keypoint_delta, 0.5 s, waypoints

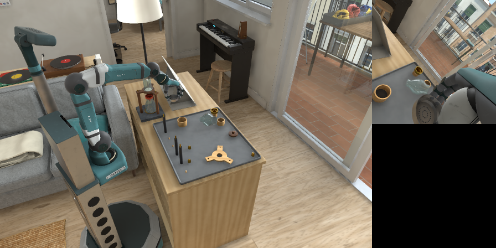R -99 777 1245, 0 100 -1, 84 0 54, 50, tips 15 13 124, 21 79 125, 4 78 125. Base. Camera 1094, -2 62 79, 100 4 0

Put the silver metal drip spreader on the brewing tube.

R396472668526499493470499509t501514498i500492499m500494499 B500500500
